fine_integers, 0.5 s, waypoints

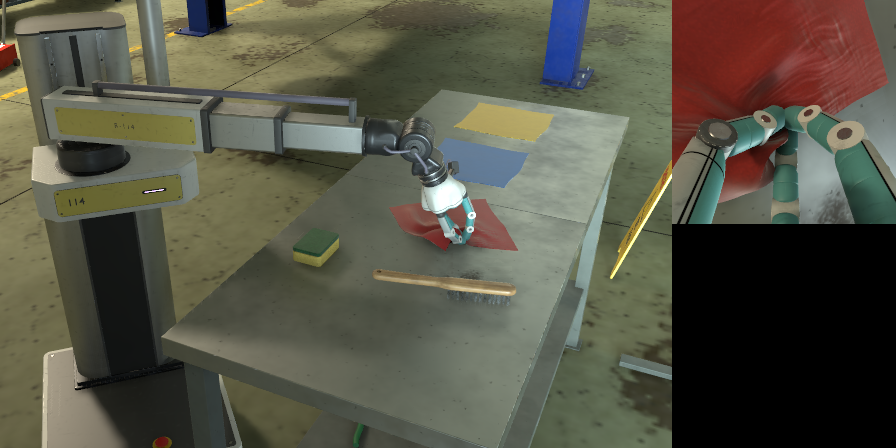R 439 721 17, 10 42 -90, 95 21 21, 0, tips 0 -6 147, 5 4 148, -7 6 148. Camera 1637 34 792, -83 28 -48, 32 95 0
43929,72052,1747,-17644,-23003,-6081,0,0,-640,14739,509,381,14776,-735,638,14755

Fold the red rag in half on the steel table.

43941,72084,2647,-17648,-23002,-6078,1627,0,954,13841,-1494,-821,13375,1164,-664,13456
